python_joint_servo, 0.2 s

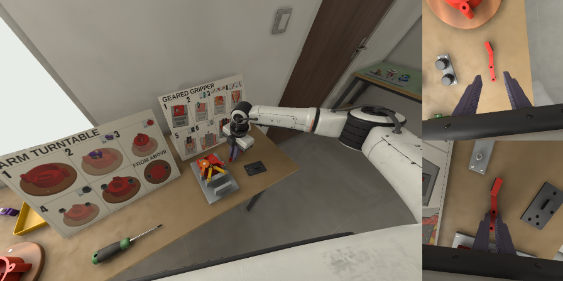R joints 74 34 -93 83 -102 76 -68, 506 -184 15, 0 0 -100, -87 -49 0, 11. L joints 64 111 -99 67 -67 64 55, 132 757 79, 0 0 -100, -97 -25 0, 47. Torso joints 401. Base. Head -10 49. Camera 147 -14 568, 65 -12 -75, -17 -98 0
right.servo_j([1.288, 0.586, -1.629, 1.441, -1.781, 1.335, -1.190])
right.gripper.move(0.011)
left.servo_j([1.111, 1.929, -1.720, 1.176, -1.165, 1.112, 0.958])
left.gripper.move(0.047)
torso.move(0.401)
base.move(0.000, 0.000, 0.000)
head.move(-0.175, 0.848)

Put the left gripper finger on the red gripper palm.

right.servo_j([1.339, 0.606, -1.605, 1.491, -1.751, 1.394, -1.164])
right.gripper.move(0.000)
